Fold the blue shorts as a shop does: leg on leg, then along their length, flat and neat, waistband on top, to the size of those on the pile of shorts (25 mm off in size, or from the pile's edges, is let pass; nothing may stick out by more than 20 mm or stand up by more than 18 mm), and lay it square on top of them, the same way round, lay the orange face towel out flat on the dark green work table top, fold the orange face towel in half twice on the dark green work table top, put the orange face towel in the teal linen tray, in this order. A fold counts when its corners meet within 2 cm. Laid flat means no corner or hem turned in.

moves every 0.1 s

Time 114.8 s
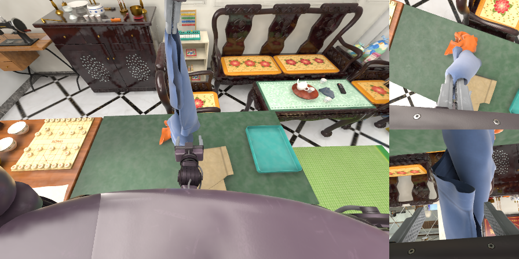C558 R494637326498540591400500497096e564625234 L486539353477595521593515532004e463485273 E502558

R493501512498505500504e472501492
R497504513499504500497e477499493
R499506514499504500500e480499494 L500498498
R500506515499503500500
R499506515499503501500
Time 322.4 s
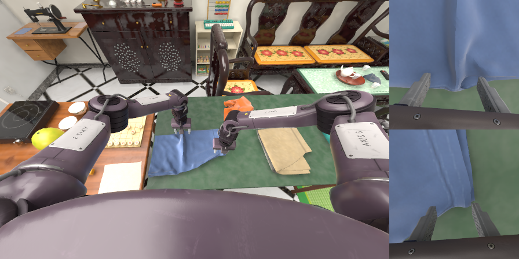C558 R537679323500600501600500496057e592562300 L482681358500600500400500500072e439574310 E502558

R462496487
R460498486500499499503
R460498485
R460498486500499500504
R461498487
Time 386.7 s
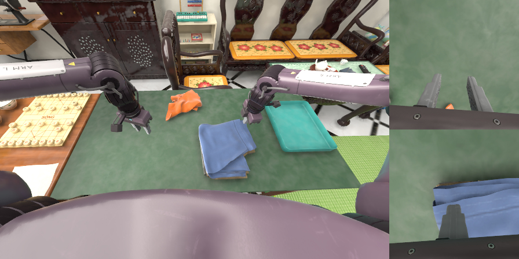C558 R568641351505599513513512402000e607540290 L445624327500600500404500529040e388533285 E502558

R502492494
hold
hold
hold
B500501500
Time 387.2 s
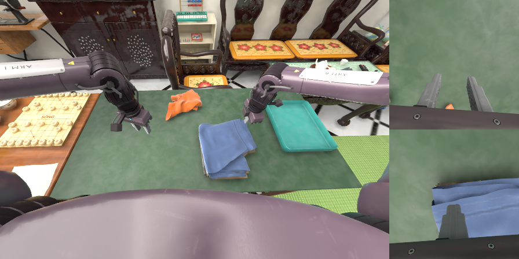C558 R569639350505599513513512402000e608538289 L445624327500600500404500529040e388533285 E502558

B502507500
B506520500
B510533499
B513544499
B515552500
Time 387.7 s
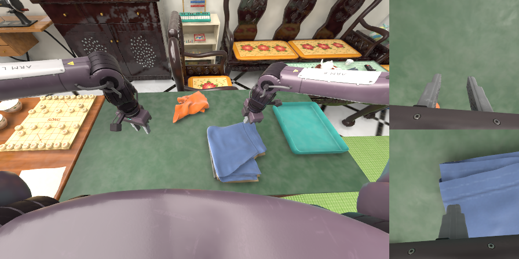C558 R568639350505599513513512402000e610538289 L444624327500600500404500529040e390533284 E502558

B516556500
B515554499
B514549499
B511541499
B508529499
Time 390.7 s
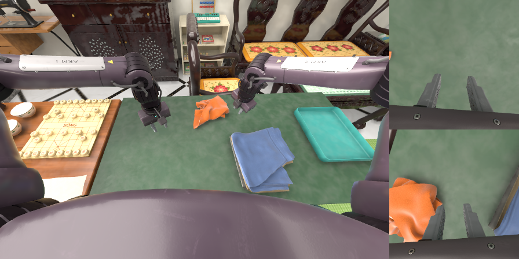C558 R559634366508596526556517419032e598535297 L463628333500600500415500447040e402534298 E502558

R493495511502491497500 L512502504500482500500e513502509
R492495512502490497505 L513503504500482500500e515498509
R492496512503490498500 L513503505500481500500
R492497512503490498504e494506505 L513503505500482500500
R493498511502491497500 L513504505500482500500
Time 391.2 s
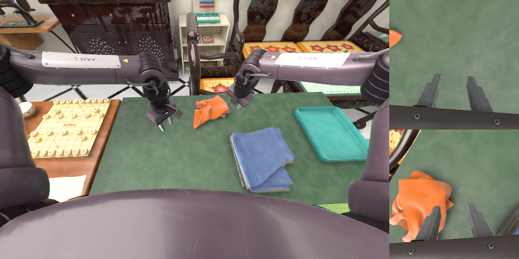C558 R555631373508594532571517432041e594534299 L470629336499600500438499421040e408534302 E502558

R493499511502491497500 L514504505500482500500
R492499511503491497500 L514504506501482500500
R492500511502492497505 L513505506501482500500e515503508
R493501511502493497500 L514505506500482499500e518497507
R493502511502492497503 L514505507500482499503
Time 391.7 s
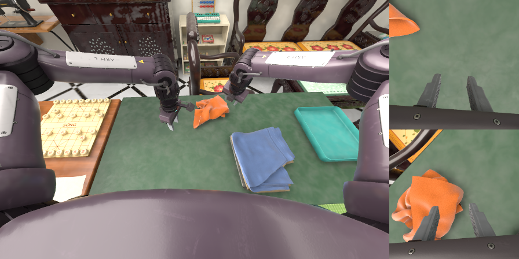C558 R551631380508593537582515445049e589535302 L477632340500600500469500405040e416535306 E502558

R493503512502492497500 L514505508500482500500e518504508
R493503512502492497500e488508507 L515506508500482500500
R493504511502492496500 L515507508501482500500
R493504511502493496505 L515507508501482500496
R492503511503493497500 L515507509500482500500
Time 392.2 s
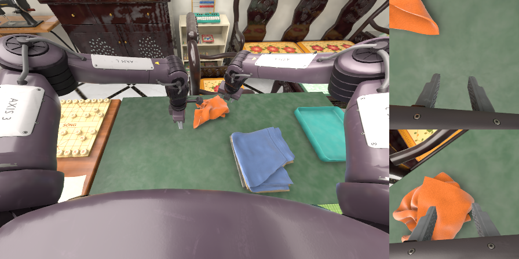C558 R547634387508591541590511458054e582538304 L486636345500600500504500400043e425539310 E502558

R493504511503492497503e489511506 L514507509500482500500
R493505512502492497500 L514506508500482500500
R493505511502492497500 L514506509500482500500
R492504511502492497500e488512505 L514507509501482500500
R493504511502493496505 L514506508501482500500e520505503
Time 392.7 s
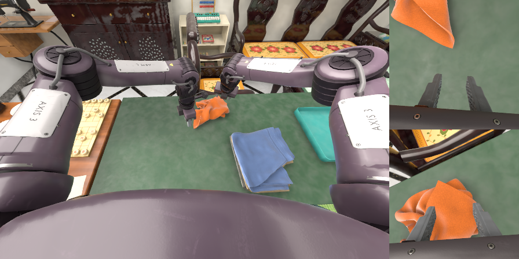C558 R543638394507589545596507472062e577542307 L494640350500600500538500407038e434545313 E502558

R493504510502493496500 L514506508500482500500
R493504510502492497503 L514506509500482500503
R493503511502492497500 L514507508501482500500
R494504511502492497500e487513504 L513507508501482499500
R494502509502494498500 L510505506500486499497
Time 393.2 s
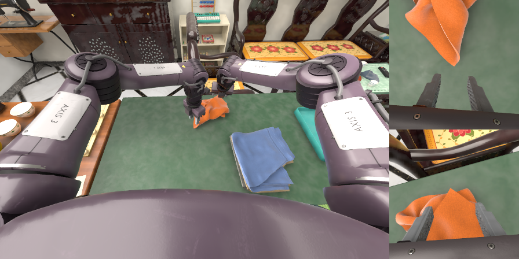C558 R539640400506587548599501486065e571546308 L501644355500600500565500424041e444549314 E502558

R496502505502496498500 L508504504500490500500
R497501501
R499498500500499500504 L500499499501498500500
R500498499500500500500 L499499499501500500506
L499499499500500500500
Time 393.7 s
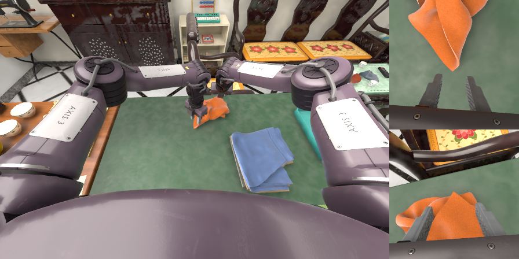C558 R538641402505587550599500490065e570548309 L503645356500600500572501430036e448551314 E502558

hold
R500499498500500500504
R500499498500500500497 L500500498
hold
hold
R500499498500500500507
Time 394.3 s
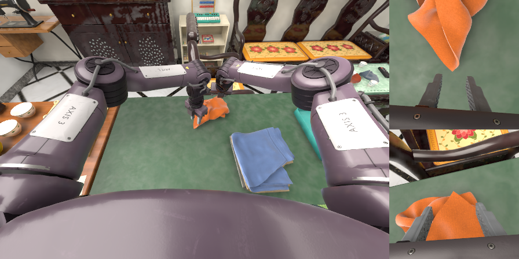C558 R538641402505587550599500490066e570548309 L503645356500600500572500430037e448551314 E502558

hold
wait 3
R499498499 L498499498
hold
R499499498
L499499499
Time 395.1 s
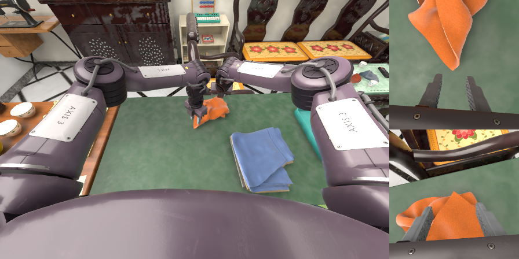C558 R538641402505587550599500490066e570548309 L503645356500600500572500430037e447551314 E502558

hold
hold
R500501500 L501503499500499500497
R501504501500499500503 L503508500500499500492
R501508502500498500500 L505513500500498500500
R502510504501497500500e494516502 L507515500500497500488
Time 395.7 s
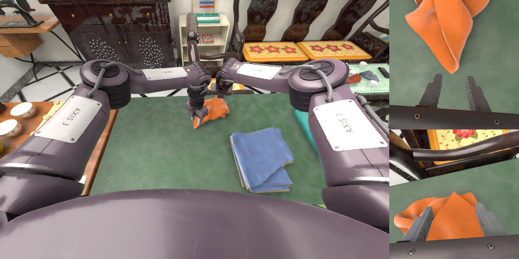C558 R538642403505587550600500491066e569550309 L504648357500600500573500431037e450553314 E502558

R502512504500497500500 L507516500500496500500
R503510505500498500495 L506515500501496500500
R501509504 L504513500
R500508503 L501512500
R500509503500500500505 L500511498
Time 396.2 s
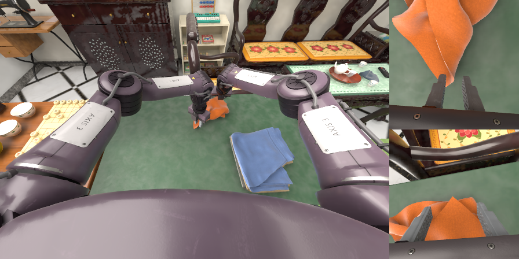C558 R539650406503587550600500494069e566556309 L507657357500600500576501435025e455559312 E502558

R500508504 L499510498
R500508504 L499509499
R500507503 L499509499
R500506501 L500507498
R500503500 L500504498
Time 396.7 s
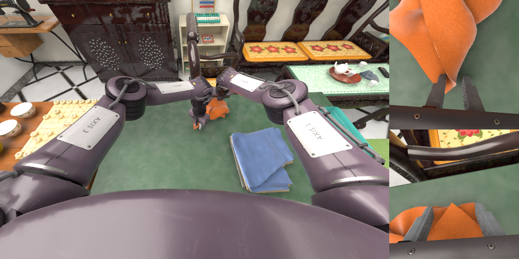C558 R539654409503587550600500494064e559562308 L507663357500600500576501435025e457562312 E502558

L500502498
hold
L499500498
R500499498501500500492 L499500498499500500496
hold
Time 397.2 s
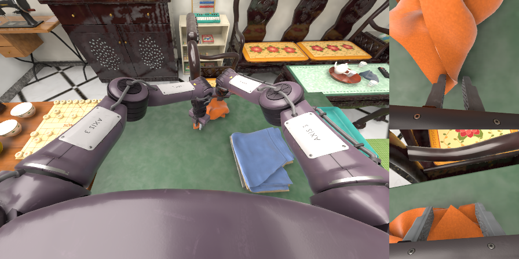C558 R539655410503586550600500494064e558563308 L507663357499600500576500435025e458563312 E502558

hold
L499500498500500499506
R500498497
hold
hold
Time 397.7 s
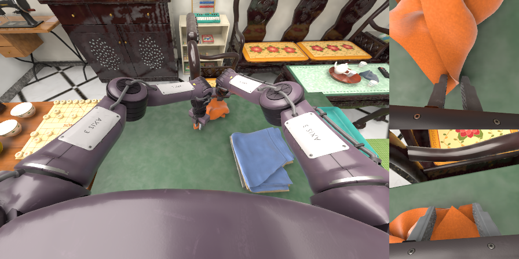C558 R539655410503586550600500494056e558563308 L507663357500600500576500435021e457563312 E502558

R500498497500500500492 L499500498500500500497
L499500498500500500507
hold
hold
R501499497500500500490 L499500498500500500505
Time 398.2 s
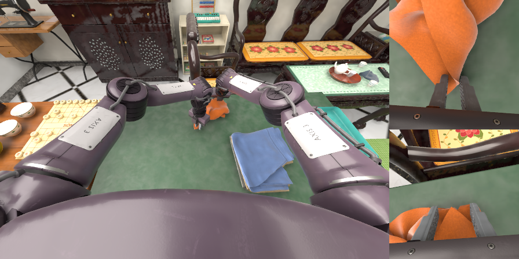C558 R539655410503586550600500494042e558563308 L507663357500600500576500435018e457563312 E502558

R501499497500500500490 L499500498500500500506
hold
hold
hold
hold
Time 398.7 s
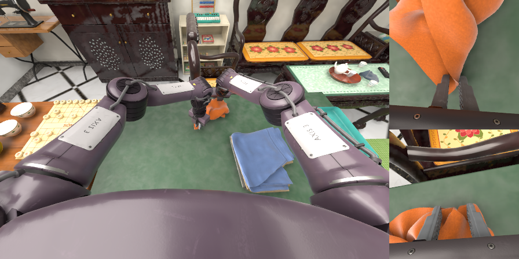C558 R540655410503586550600500494038e559563308 L507663357500600500576500435014e457563312 E502558

R500498497500500500493 L499500498500500500497
hold
hold
hold
R500499497500500500490 L500500498500500500497
R500499497500500500490
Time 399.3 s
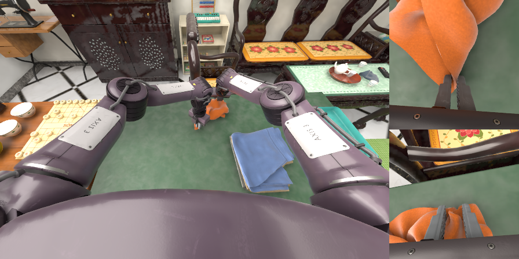C558 R540655410503586550600500494021e559563308 L507663357500600500576500435008e457563312 E502558

R500499497500500499503
hold
R500498497500500500494 L499500498500500500497
hold
L499500498500500500504
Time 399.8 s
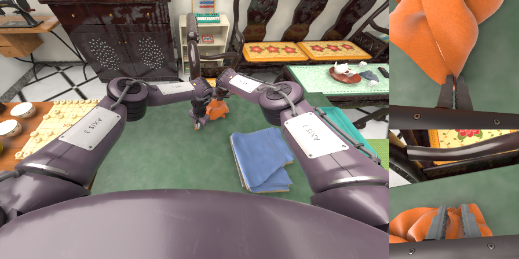C558 R540655410503587550600500494024e558563308 L507663357500600500576500435004e458563312 E502558

hold
hold
hold
R500499497500500500492 L499500499500499500497
R500499497500500500492
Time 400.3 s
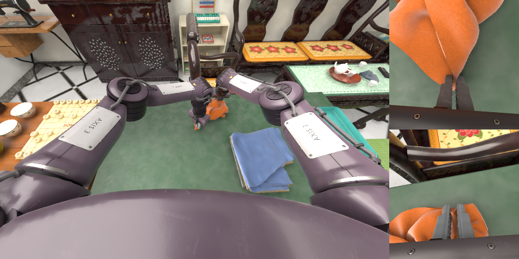C558 R539655410503587550600500494009e558563308 L507663357500600500576500435005e458563312 E502558

hold
hold
hold
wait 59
R500494495 L498496498500501500500
R500489493 L497491497
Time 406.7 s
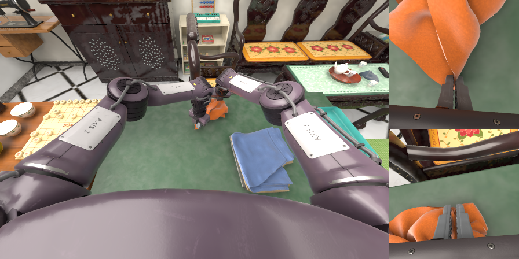C558 R539654409503587550600500494007e559562308 L507663357500600500576500435003e457562312 E502558

R499483491500501501500 L496486497500501500500
R498479488499502501500 L495481497
R498477487 L494479497500502500500
R498478488499501501500 L494479497e492486501
R497480488498502501500 L493479496500502499500
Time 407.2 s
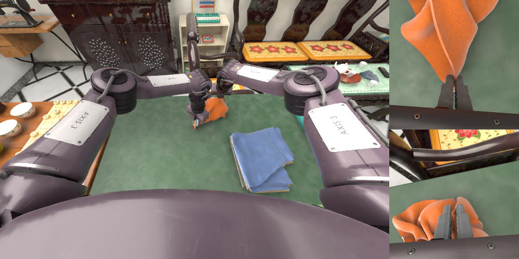C558 R539645405503587549600501493007e569552309 L505655356500600500574500433003e451556313 E502558

R497482488497503501500 L491479495500503500500
R497483487497502501500 L489479494500503500500
R497485486497502502500 L487479494500503500500e487482501
R498484486497503502500 L487479494500504500500
R497484486497503501500 L488479494500504500500e488482499
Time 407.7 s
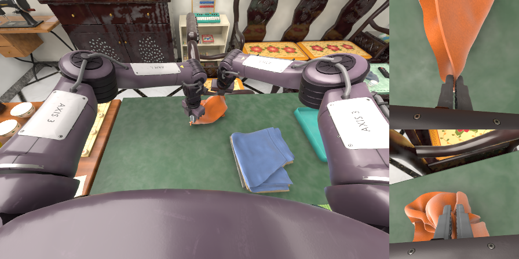C558 R537636398502589545599504488007e574545308 L500643354500600501571500429003e442547313 E502558

R497485485497503501500 L487481494499503500500
R496485485497503501500 L487480495499503500500
R496484486497503502500 L488480494500504500500e491484497
R497484487497503502500 L489480495500504500500e493479496
R499487488497502501500 L491485495500503500500
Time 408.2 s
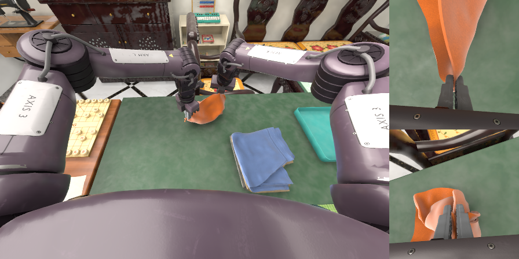C558 R536627391502592540598506481007e577540306 L493631351500600500565500424003e435537312 E502558

R499490491 L493489496
R499496495499501500500
L499498499
L500499499500501500500
hold
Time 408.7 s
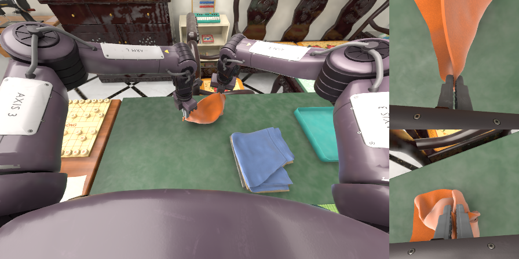C558 R535625389502593538598506480007e578539306 L491629351500600500564500423003e433535311 E502558

hold
hold
hold
R500499500
hold
hold
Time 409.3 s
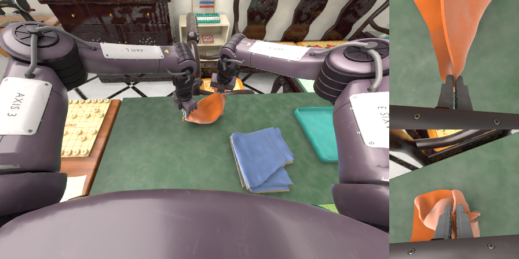C558 R535625389502593538598506480007e577539306 L491629351500600500564500423003e433535311 E502558

hold
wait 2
R500493496 L497493498501502500500
R499487492499501501500 L495486497502504501500
R499482487499502501500 L493479495503506501500
R500479484499503501500 L491475494504507500500e489483492
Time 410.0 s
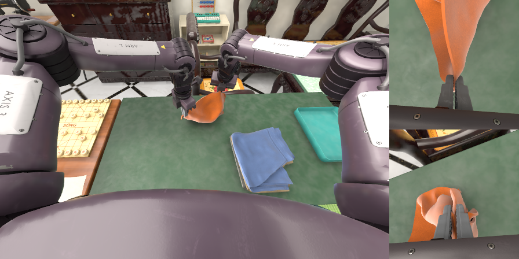C558 R535621387502593537598506479007e580536305 L490625350500600502561502420003e430531310 E502558

R500477483499503501500e506487495 L491472493505507500500e490475489
R500476483499503501500 L492471493504508501500e492474488
R500475483499502502500 L491471494504508501500
R500477484498502502500 L491473494504508500500
R499481487498502501500 L493477495504506500500
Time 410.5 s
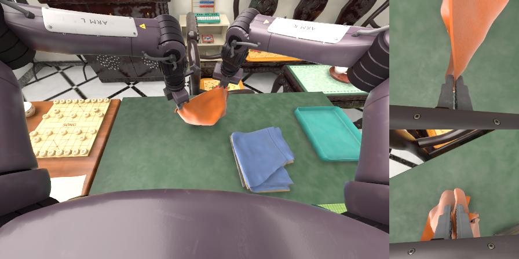C558 R535608379501593536596509474007e585529301 L485609348500599511549509413003e422519303 E502558

R498487490499502500500 L494484496503505500500
R499493494 L497492498
L499497499
hold
hold
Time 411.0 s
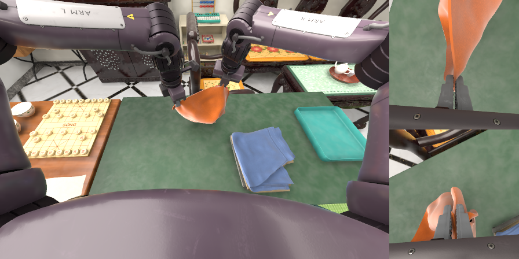C558 R535603376502594534596509472007e586527301 L483603347501599514543512411003e420517301 E502558

hold
hold
hold
R500499499
hold
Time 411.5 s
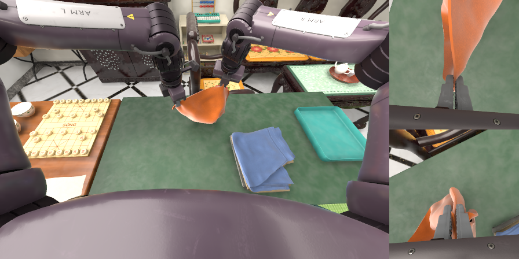C558 R535603376502594534596509472007e586527301 L483603347501599514543512411003e420517301 E502558

hold
hold
R502497497501500502512 L497493497502503501500
R505494496502499504534 L495485496504506501500e496489493
R509492493503497506500 L493478495506508501500e494481487
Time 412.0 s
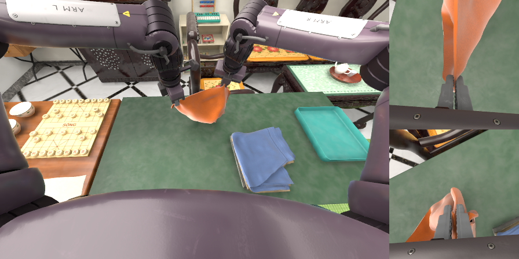C558 R536603375499593536596512473007e589527299 L482601346501599517539515409003e419515299 E502558

R511492490503494507535 L492475495507509502500e493478483
R513494487503491507500 L493476495507508502500
R513496485504488507522 L495478497506507502500
R512497485504487508500 L496479498506507502500
R511497485504487508500 L496480498506507502500
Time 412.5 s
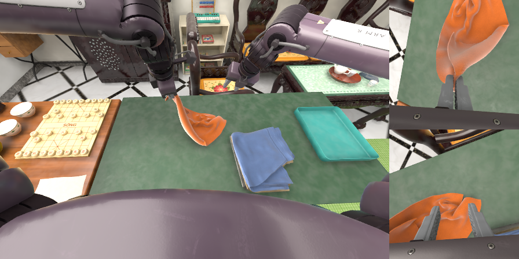C558 R542600369480589540596526491043e607531288 L479589345501596529525528407003e414506292 E502558

R507498484504487507500 L496482498506506502500
R503500484504487506500 L497484498505505502500
R498503484505486505500 L497486498504504501500e497493492
R495506485505486504504 L496487498504504501500
R493507484505486504500 L497488498504504501500
